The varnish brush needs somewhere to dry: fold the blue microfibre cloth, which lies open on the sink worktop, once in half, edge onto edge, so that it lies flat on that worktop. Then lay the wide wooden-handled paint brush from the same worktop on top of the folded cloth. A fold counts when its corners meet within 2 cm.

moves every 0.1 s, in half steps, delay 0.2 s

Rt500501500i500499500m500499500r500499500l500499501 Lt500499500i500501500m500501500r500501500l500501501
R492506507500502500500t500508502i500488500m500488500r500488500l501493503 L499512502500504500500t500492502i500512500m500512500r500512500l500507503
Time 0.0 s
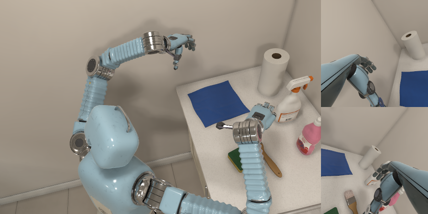C551 R557708383500600500556500583108t516523626i525655627m507655627r489656622l472656603e538714297 L497681460500600500444500417108t516477626i525345627m506345627r489344622l472344603e410670444

R483516520500504500500t500510502i500488500l500491503 L501530507500510500500t500490502l500509503
R470528536500508500500t500510500i500488500m500488500r500488500l500489501 L502554514500516500500t500490500i500512500m500512500r500512500l500511501
R458538550500510500500t500511499i500488500m500488500r500488500l500489499 L502572517500522500500t500489499i500512500m500512500r500512500l500511499
R451546560500512500500t500511499i500488500m500488500r500488500l500489499 L503586520500526500500t500489499i500512500m500512500r500512500l500511499
R447550563500512500500t500509499i500488500m500488500r500488500l500489500e510466537 L505594521498528499500t500491499i500512500m500512500r500512500l500511500
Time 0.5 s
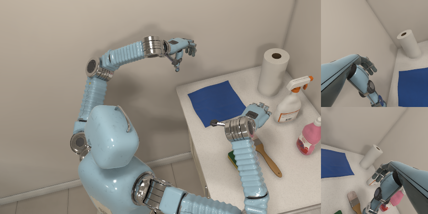C551 R551714391500600500561500579088t516534629i525639627m506639627r489640622l473641606e538709297 L498692462499600500435500424088t516466629i525361627m506361627r489360622l472359607e405678450

R447552563502512501500t500507499i500488500m500488500r500488500l500488500e526508572 L506598523498530499500t500493499i500512500m500512500r500512500l500512500
R446552566502512501500t500510500i500488500m500488500r500488500l500488500 L506598523498530499500t500490500i500512500m500512500r500512500l500512500
R446554566502514501500t500512500i500495500m500495500r500495500l500495500 L507598522500530500500t500488500i500505500m500505500r500505500l500505500e465560520
R443552567502514501500t500512500i500495500m500495500r500496500l500496500 L505596521500532500500t500488500i500505500m500505500r500505500l500504500e465556516
R444554566500514500500t500500501i500499500m500499500e506516611 L503590520498532499500t500499500i500501500m500501500
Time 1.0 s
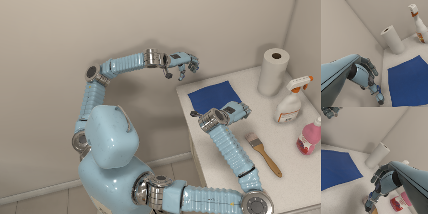C551 R537729408500600500571500571054t516550628i525621627m506621627r489621622l473624606e543711318 L500718468499600500416500446054t516450628i525379627m506379627r489379622l472376606e396695457

R446556562500516500500t500504501i500493500m500495500e495492601 L503582520499534497500t500496501i500507500m500505500
R450560558501514498500t500504499i500499500m500499500r500499500e492494590 L503580520501528498500t500495500i500501500m500501500
R451566556500508500500t500502499e486498583 L505584521500516500500t500496499m500501500
R458570550500504500500t500502499e488510568 L508588520t500498499
R465566543t500503500i500498500m500499500 L506584519500502500500t500499500i500502500m500501500
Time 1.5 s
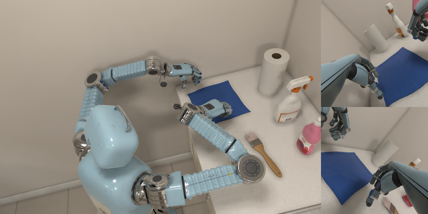C551 R522745425500600500579500561044t516557628i525617627m506618627r489620622l473622606e542713346 L501742473499600500405500469043t516442628i525383627m506382627r489381622l472378606e391710460

R473558531t500510500i499493500m500496500 L503574515t500498500i500499500m500499500
R481546519t500503500i500498500m500499500 L503552513501500498500t500499500i500499500
R491528509t500499500i500503500m500501500 L502530505m500499500
hold
R498500499
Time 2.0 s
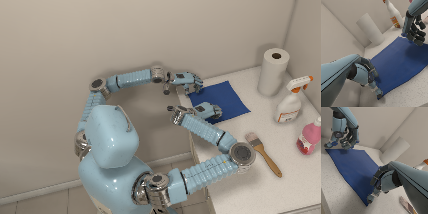C551 R516759433500600500580500561038t516562628i525615627m506617627r489619622l473622606e539720356 L502759477500600500405500470042t516440627i525382627m506381627r489381622l472378606e391719460

Rm500501500
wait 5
R500500500
R501504498 L498502499
R499508497 L498508499
R497510496 L499510497
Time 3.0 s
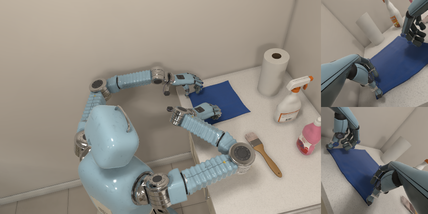C551 R516759433500600500580500561042t516560628i525618627m506618627r489619622l473622606e539720356 L502759477500600500405500470042t516440627i525382627m506381627r489381622l472378606e391719460

R497510496 L499508497
R499508497 L499508497
R499508497 L499510497
R497510496 L499510497
R497510496499500502500 L496510498
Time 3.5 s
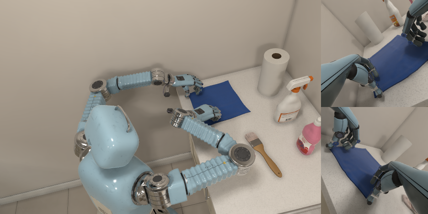C551 R516762432500600500580500561042t516560628i525618627m506618627r489619622l473622606e539722355 L502762477500600500405500470042t516440627i525382627m506381627r489381622l472378606e391720460

R499508497 L496510498
R499508497 L498508499
R499510497 L501508498
R501508498 L501508498
R500508500 L500508500
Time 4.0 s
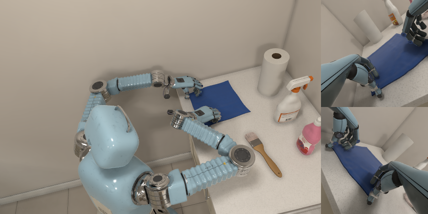C551 R515765431499600500580501561042t516560628i525618627m506618627r489619622l473622606e539723355 L501764476500600500405500470042t516440627i525382627m506381627r489381622l472378606e390722460

R500508500 L498508499
R498510499 L498508499
R498512499 L499510502
R500500500500500500500 L500500500
hold
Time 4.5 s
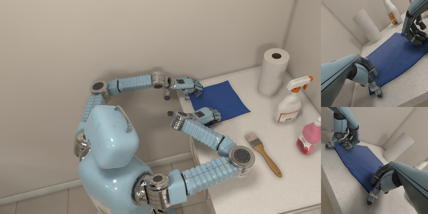C551 R516766431500600500580500561042t516560628i525618627m506618627r489619622l473622606e539724355 L502766476500600500405501470043t516440627i525381627m506381627r489381622l472378606e390723460

Lm500501500
Li500501500
Rm500500501
Ri501501501
Rt500502499i501497500m500497500r500496500l500497500 Lt500497499i500504500m500504500r500504500l500503500
R498504499t500504499i500495500m500495500r500495500l500495500 L499504502t500496499i500505500m500505500r500505500l500505500
R498506499m500495500r500495500l500495500 L499506502t500495499i500505500m500505500r500505500l500505500
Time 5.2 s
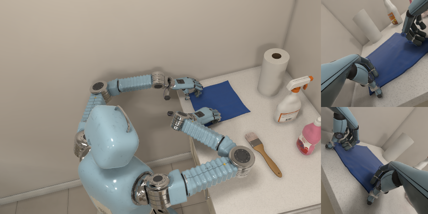C551 R516766431500600500580500561041t516560627i525618628m506618627r489619622l473621606e539724355 L502766476500600500405500470041t516440627i525383627m506383627r489382622l472379606e390723460

Rt500505499i500495500m500495500r500495500l500495500 L498506499t500495499i500505500m500505500r500505500l500505500
Rt500505499i500495500m500495500r500495500l500495500 L498506499t500495501i500505500m500505500r500505500l500505500
R500506500497500501500t500505501i500495500m500495500r500495500l500495500 Lt500495500i500505501m500505501r500505500l500505500
Rt500505500i500495500m500495500r500495500l500495500 Lt500495500i500505501m500505501r500505500l500505500
R499504497t500504500i500495501m500495501r500495500l500495500 Lt500495499i500505500m500505500r500505500l500505500
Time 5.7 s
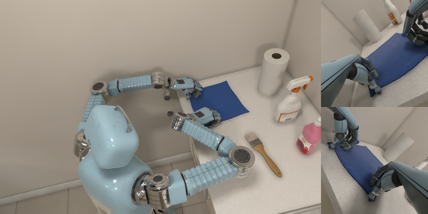C551 R516766432500600500580500560025t516568626i525610627m506610627r489610622l473613606e539724355 L502766476501600500405501470024t517431627i525390627m506391627r489390622l472388606e390723460

Rt500504499i500495500m500495500r500495500l500495500 Li500505500m500505500r500505500l500505500
Ri500495501m500495501r500495500l500495500 Li500505500m500505500r500505500l500505500
Ri500495500m500495500r500495500l500495500 Li500505500m500505500r500505500l500505500
Ri500495500m500495500r500495500l500495500 L497506501499500502500i500505500m500505500r500505500l500505500
Rt500504499i500495500m500495500r500495500l500495500 Lt499499500i500505501m500505501r500505500l500505500
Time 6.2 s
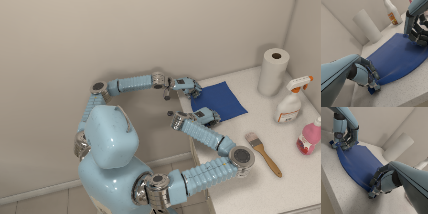C551 R516766431500600500580500561011t517575627i525603627m507603627r489603623l472605606e539724355 L502766476501600500405501470010t517424627i525398627m506398627r489398623l472395606e390723460

Ri500495500m500495500r500495500l500495500 Lt499495500i500505501m500504501r500505500l500505500
Rt500505500i500495500m500495500r500495500l500495500 Li500505501m500505501r500505500l500505500
Ri499494500m500495500r500495500l500495500 Lt500498500i500506500m500505500r500505500l500505500
Ri499494500m500495500r500495500l500495500 Lt500496499i500506500m500506500r500505500l500505500
R498498499t499497499i499499500m500498500r500495500l500496500 L497500501t500497499i499507500m500501499
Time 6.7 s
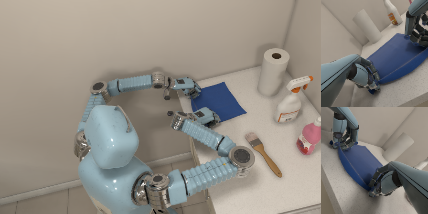C551 R516766431500600500580500561003t517578627i525597627m507598627r489595622l472597606e539724355 L502766476501600500404501470002t516423627i526404628m507404628r489406622l472403606e390723460

R498490499t500509497i499495499m499498499r500498500l500498500 L497490501t501489496i498505498m500503498
R496478498t501518493i498490497m499495498 L495478502t502481492i497510496m499506497
R493466496t502526489i497486495m499493497 L494464499t503473488i496514494m499509497
R488460494m500492497e500468509 L487458495m499509497
R479460493e497454514 L479460493
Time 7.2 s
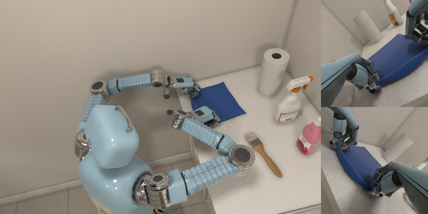C551 R515762431500600500580500560000t517580626i525595627m506597627r489591623l472593606e539722356 L501762476500600500405500470000t516420626i525406628m506405627r489409622l472407606e390721460

R475468492i498485495e498452512 L474468493i497516494
R477476493e496456512 L476476494
R483484494e495464511 L482484495i498517494
R487490495r500499500e496472507 L488488496
R493496496 L492494498
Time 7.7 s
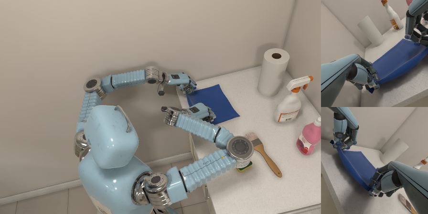C551 R509754430500600500580500560000t517581626i525595627m507597627r489591623l472593606e538711359 L495754475500600500405500470000t515419626i524405628m506404628r489409622l472407606e384716460

Lt503475488i495516494m500512496
Li494516494
hold
Lt503475487
Li494517494m498512496
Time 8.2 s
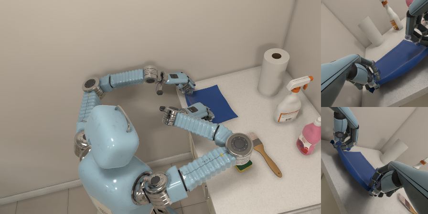C551 R508754429500600500580500560000t517581626i525595627m507597627r489590622l472593606e538709360 L494754474500600500405500470000t516419626i527407628m508404628r489409622l472407606e383716460

hold
R504496500 L504496500
R519486503500502500500e502472488 L518488505500502500500
R535478507500504500500e504462479 L534478508500504500500
R549472510500506500500e507470472 L548470511500506500500
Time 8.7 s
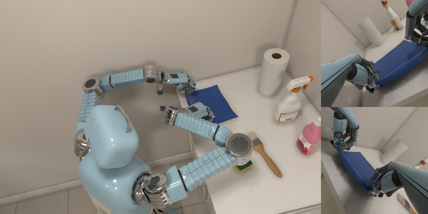C551 R510752430500600500580500560000t517581626i525595627m507597627r489590622l472593606e538707359 L496753475500600500404500471000t515419626i525406628m507405627r489410622l472407606e385716460

R561472513500506500500 L560472515500506500500
R569476515502506501500 L568478517500508500500
R572486517503506499500 L570488518501508498500
R571502519501506498500 L569502520503506499500
R569518520501506498500 L566520520503504499500
